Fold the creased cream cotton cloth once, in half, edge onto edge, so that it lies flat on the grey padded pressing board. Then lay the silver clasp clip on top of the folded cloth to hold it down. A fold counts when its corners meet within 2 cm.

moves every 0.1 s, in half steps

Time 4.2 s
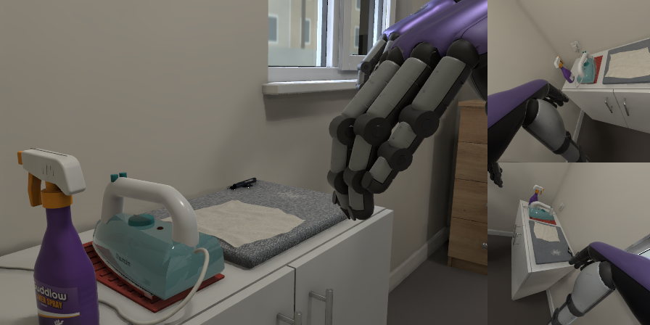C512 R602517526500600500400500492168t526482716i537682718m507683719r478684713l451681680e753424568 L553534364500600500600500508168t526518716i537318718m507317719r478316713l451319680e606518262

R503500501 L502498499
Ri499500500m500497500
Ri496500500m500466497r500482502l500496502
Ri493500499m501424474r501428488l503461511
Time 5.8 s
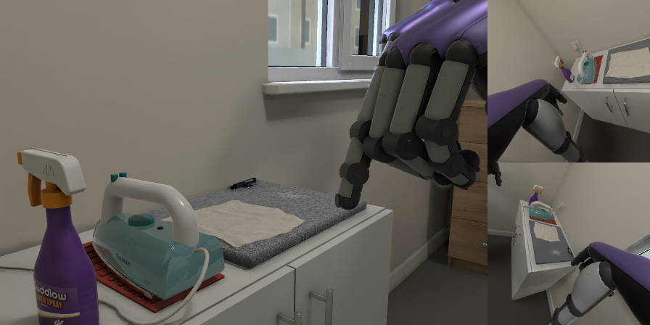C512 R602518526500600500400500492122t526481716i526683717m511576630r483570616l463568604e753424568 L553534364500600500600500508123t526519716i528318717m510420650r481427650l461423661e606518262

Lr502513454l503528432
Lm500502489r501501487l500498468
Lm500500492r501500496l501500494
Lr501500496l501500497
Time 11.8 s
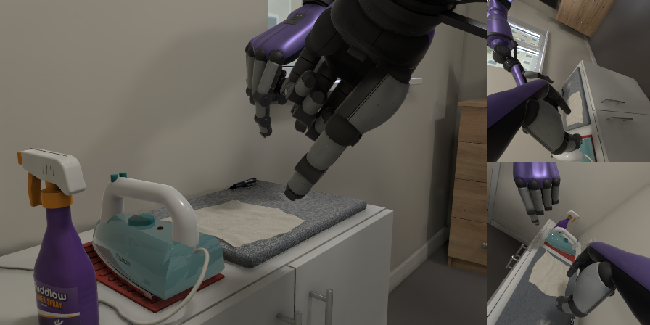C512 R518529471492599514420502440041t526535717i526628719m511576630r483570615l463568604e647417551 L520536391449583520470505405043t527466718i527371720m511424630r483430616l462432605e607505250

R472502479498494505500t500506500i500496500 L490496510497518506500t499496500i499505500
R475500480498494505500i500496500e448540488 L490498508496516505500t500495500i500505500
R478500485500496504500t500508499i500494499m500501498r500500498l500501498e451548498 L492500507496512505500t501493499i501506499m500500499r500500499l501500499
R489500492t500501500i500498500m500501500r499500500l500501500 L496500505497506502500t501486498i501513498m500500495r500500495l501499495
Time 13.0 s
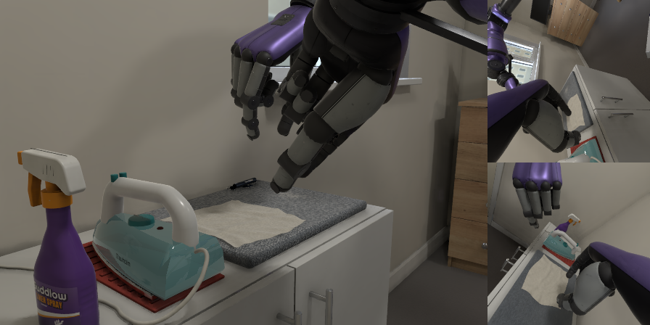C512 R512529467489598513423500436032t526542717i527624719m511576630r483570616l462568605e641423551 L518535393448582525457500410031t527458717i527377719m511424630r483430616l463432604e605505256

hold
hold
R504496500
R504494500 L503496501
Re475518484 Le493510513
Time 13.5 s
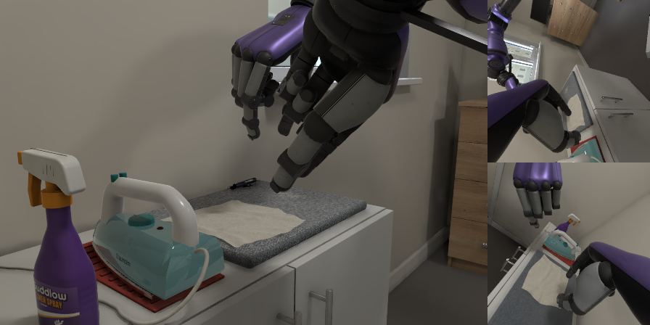C512 R512529467489598513423500436032t526542717i527624719m511576630r483570616l462568605e641423552 L518535393448582525457500410031t527458717i527377719m511424630r483430616l463432604e605505256

Re476524486
Re475528489 L503498498e492518514
Re475528489 Le492518514
R504494500e474532487 Le489520517
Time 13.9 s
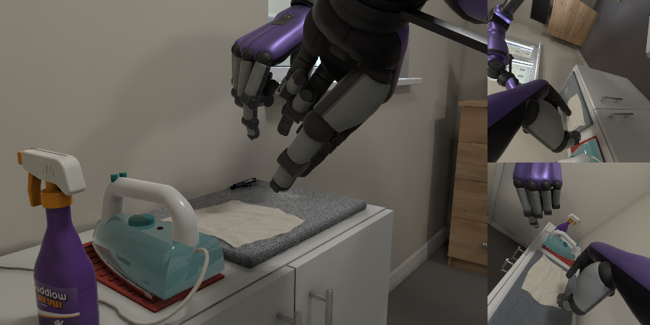C512 R512529467488598513423500436032t526542717i527624719m511576630r483570616l462568605e642426552 L518535393448582525457500410031t527458717i527377719m511424630r483430616l463432604e604506255

Re477534488 Le488524516
Re477536488 Le486526517
Re474540487 Le486526517
R502494499e474540487 L503492501e486526517
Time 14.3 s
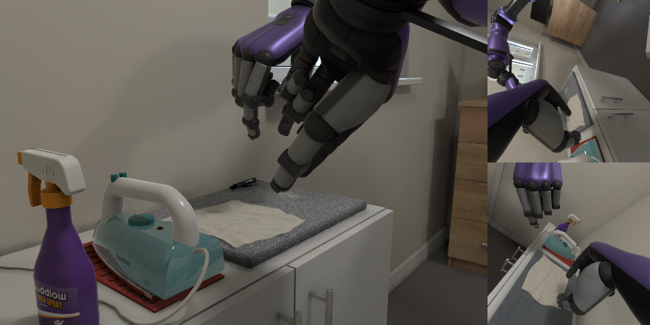C512 R512529467488598513423499436032t526542717i527624719m511576630r483570616l462568605e643432553 L518535393448582525457500410031t527458717i527377719m511424630r483430616l463432604e603510256

R503494501e474540487 Le486528517
Re474540487 Le486530517
Re474540487 Le486530517
Re473538485 Le485528515
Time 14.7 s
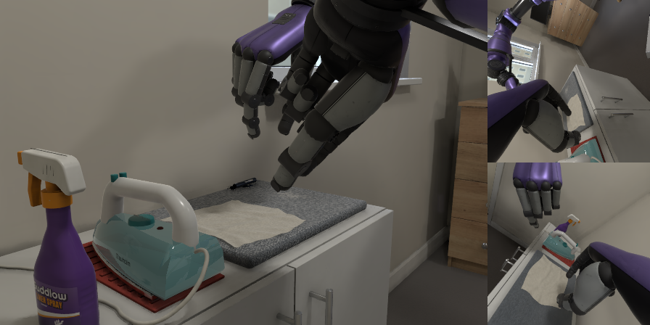C512 R512529467488598513423499436032t526542717i527624719m511576630r483570616l462568605e644439554 L518535393448582525457500410031t527458717i527377719m511424630r483430616l463432604e600514256

Re473538485 Le485528515
Re472538483 Le484530516
Re472540483 Le484532516
Re472542483 Le484532516
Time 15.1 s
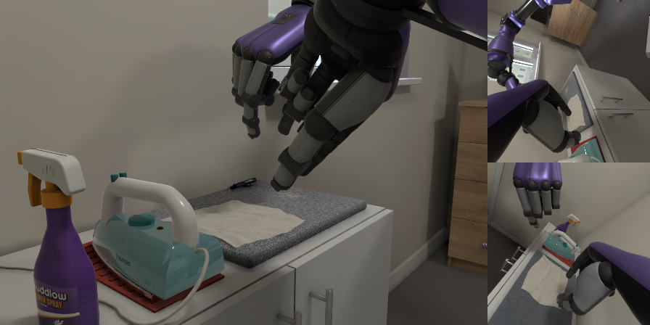C512 R512529467488598513423499436032t526542717i527624719m511576630r483570616l462568605e644446554 L518535393448582525457500410031t527458717i527377719m511424630r483430616l463432604e598518257

Re472542483 Le484532516
Re470542483 L503496501e484532516
Re470540483 L503498501e484532516
R502498499e470538483 Le484530516
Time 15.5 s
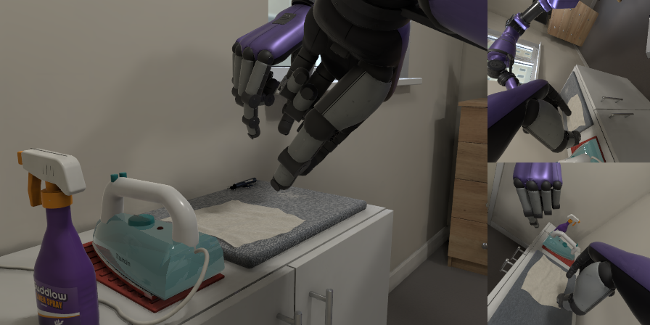C512 R512529467488598513423499436032t526542717i527624719m511576630r483570616l462568605e644454554 L518535393448582525457500410031t527458717i527377719m511424630r483430616l463432604e595523258

Re469536481 L503498501e485530515
Re470536480 Le485530515
Re470532480 Le485528515
Re470526483 L502500499e489526513
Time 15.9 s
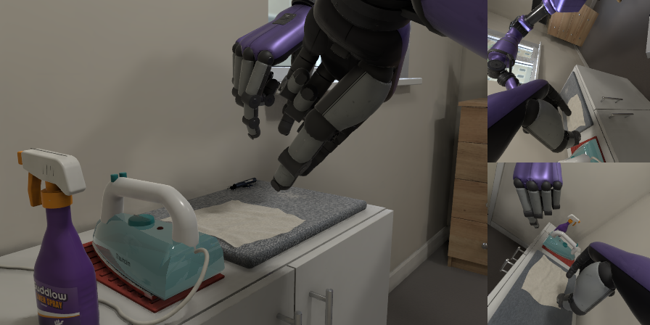C512 R512529467488598513423499436032t526542717i527624719m511576630r483570616l462568605e644462554 L518535393448582525457500410031t527458717i527377719m511424630r483430616l463432604e593527259

R502498499e470520483 Le491522512
R502500499e470516483 L503498501e491520512
Re472516483 Le492520511
L500504500
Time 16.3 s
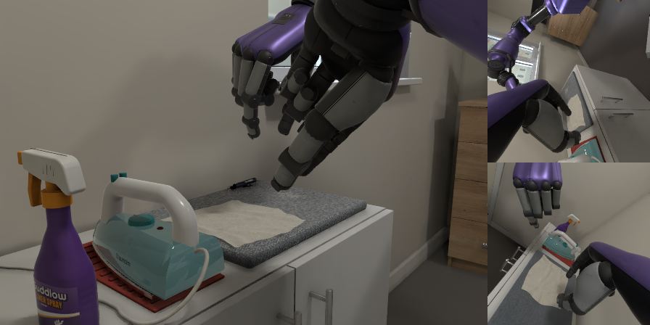C512 R512529467488598513423499436032t526542717i527624719m511576630r483570616l462568605e644465554 L518535393448582525457500410031t527458717i527377719m511424630r483430616l463432604e592529260

hold
L503496501
hold
hold
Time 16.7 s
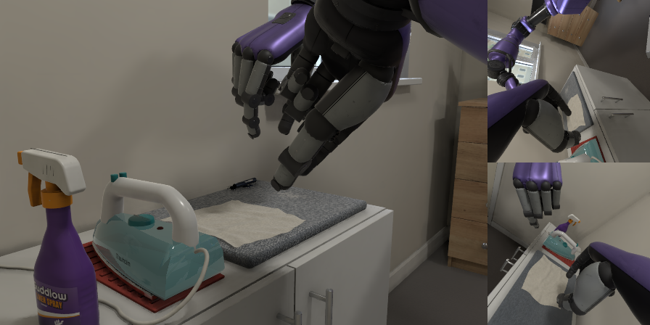C512 R512529467489598513423500436032t526542717i527624719m511576630r483570616l462568605e643465553 L518535393448582525457500410031t527458717i527377719m511424630r483430616l463432604e592529260

hold
L501498502
R490500499 L499500510
R473506497t500501500i499498500 L491504521500502500500
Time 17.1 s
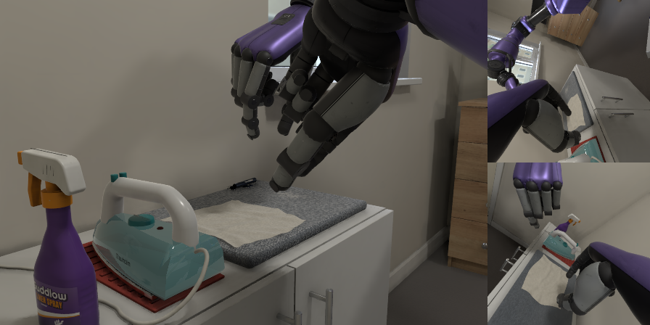C512 R511529467488598513423500436032t526541717i527624719m511576630r483570616l462568605e643465553 L517535394448582525457500410031t527458717i527377719m511424630r483430616l463432604e591529261

R459514496t500503500i500497500m500500499r500500499l501500499 L484512532t500496500i500504500m500500498r500500498l500500499
R453518494t500501500m500500501r500501500l501500500 L482514538500502500500t500499500i500502500m500499500r499500500l500501500
R449516492t500504499i500496499m500500499r500500499l501500499 L483512544499502503500t500497499i500504499m500500499r500500499l500500499
R444518490t500500501i499499500m500500501r500500501l500500501 L482510546t499500500i500501500m500500501r500500501l500500501
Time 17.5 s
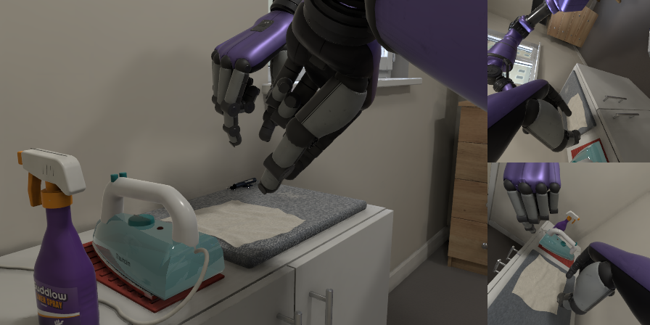C512 R501533466490599514423501436028t526544717i527621719m511576630r483570615l463568604e634465547 L513538401450582526455500411028t527456717i527380719m511424629r483430615l463432604e589529269

R440524490t500502500i500498500m500500499r500500499l500500499 L479516548501502502500m500500501
R440530490t500499500i500499500m500501501r499500500l500500501 L476522548501502502500t500502501i500498501
R441532489t500503499i500497499m500501500r500500499l501500499 L476528548502502503500t501497500i500504499m500499500r500499499l501500499e492516551
R444532490t500499500i500501500m500501501r500500501l501500500e433540466 L481526547502502503500t500499500i499503500m500500501r500499500l501500500
